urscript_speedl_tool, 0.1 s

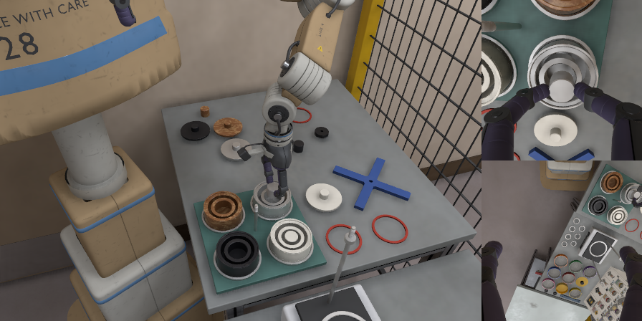R -179 155 342, 0 100 0, 78 0 63, 126, tips 0 -74 146, 0 74 147. L 73 653 600, -1 100 0, -35 -1 94, 24, tips 0 21 146, 0 -20 146. Base. Camera 740, -1 69 72, 100 1 0

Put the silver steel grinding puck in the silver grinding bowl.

speedl(in_tool([0.000, 0.000, 0.000, 0.00, 0.00, 0.00]), a=5) # right
rq_move(0) # right
set_thumb([0.000, 0.000, 0.000]) # right
set_index([0.000, 0.000, 0.000]) # right
speedl(in_tool([0.006, 0.000, 0.040, 0.00, 0.00, 0.00]), a=5) # left
rq_move(235) # left
set_thumb([0.000, 0.000, 0.000]) # left
set_index([0.000, 0.000, 0.000]) # left
set_base([0.000, 0.000, 0.00])
